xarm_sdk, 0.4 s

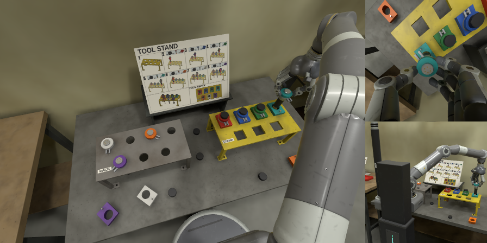R 612 -453 266, 0 3 -100, 66 75 3, 42, tips 0 -31 176, 30 30 178, 0 34 178, -30 19 175. Base. Camera 222 151 839, 52 -14 -84, -27 -96 0
arm.set_servo_cartesian([611.5, -452.5, 266.3, 178.4, -1.1, 138.7])
arm.set_gripper_position(232)
arm.move_thumb(0.0, -31.3, 175.6)
arm.move_index(30.3, 30.1, 178.2)
arm.move_middle(0.0, 33.5, 178.4)
arm.move_ring(-30.3, 18.7, 174.9)
base.move(0.0, 0.0, 0.0)

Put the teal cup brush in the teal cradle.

arm.set_servo_cartesian([611.3, -452.8, 257.4, 178.4, -1.1, 138.8])
arm.set_gripper_position(149)
arm.move_thumb(0.0, -13.1, 170.2)
arm.move_index(30.3, 17.9, 174.7)
arm.move_middle(0.0, 15.7, 173.4)
arm.move_ring(-30.3, 19.2, 174.8)
